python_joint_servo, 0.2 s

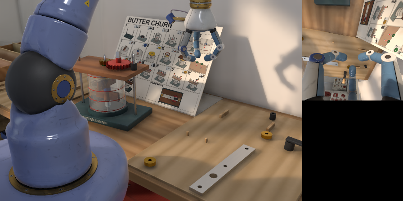R joints -5 32 -5 83 3 64 19, 583 15 200, 2 0 -100, 95 -32 2, 30, tips 0 -23 132, 20 11 133, -20 12 132. Torso joints 584. Base. Camera -228 -477 475, 71 59 -39, 64 -77 -1
arm.servo_j([-0.093, 0.553, -0.089, 1.447, 0.046, 1.120, 0.325])
arm.gripper.move(0.030)
arm.move_thumb(0.000, -0.023, 0.132)
arm.move_index(0.020, 0.011, 0.133)
arm.move_middle(-0.020, 0.012, 0.132)
torso.move(0.584)
base.move(0.000, 0.000, 0.000)

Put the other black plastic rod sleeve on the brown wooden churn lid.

arm.servo_j([-0.028, 0.636, -0.091, 1.371, 0.049, 1.095, 0.244])
arm.gripper.move(0.031)
arm.move_thumb(0.000, -0.024, 0.132)
arm.move_index(0.021, 0.012, 0.133)
arm.move_middle(-0.021, 0.012, 0.132)
